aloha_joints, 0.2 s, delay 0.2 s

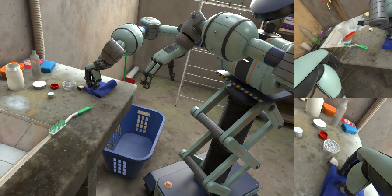R joints 93 33 -95 76 59 -99 110, 663 -286 837, 0 2 -100, 37 -93 -2, 15, tips 16 35 122, 21 63 125, 4 67 124, -13 66 122. L joints 113 19 -91 105 -105 88 -93, 518 -18 988, 0 0 -100, -100 0 0, 96, tips 15 12 123, 21 -106 124, 4 -106 125, -13 -107 122. Torso joints 253. Camera 924 548 1343, -46 -71 -53, -87 47 13
[1.974, 0.324, -1.589, 1.832, -1.831, 1.539, -1.627, 1.00, 0.015, 0.012, 0.123, 0.021, -0.106, 0.124, 0.004, -0.106, 0.125, -0.013, -0.107, 0.122, 1.619, 0.577, -1.657, 1.327, 1.029, -1.729, 1.911, 0.16, 0.016, 0.035, 0.122, 0.021, 0.063, 0.125, 0.004, 0.067, 0.124, -0.013, 0.066, 0.122, 0.253]

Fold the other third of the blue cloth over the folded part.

[1.973, 0.322, -1.590, 1.828, -1.831, 1.538, -1.629, 1.00, 0.015, 0.012, 0.123, 0.021, -0.106, 0.124, 0.004, -0.106, 0.125, -0.013, -0.107, 0.122, 1.612, 0.570, -1.658, 1.334, 1.029, -1.733, 1.922, 0.76, 0.015, 0.001, 0.123, 0.021, 0.091, 0.125, 0.004, 0.090, 0.125, -0.013, 0.084, 0.122, 0.252]
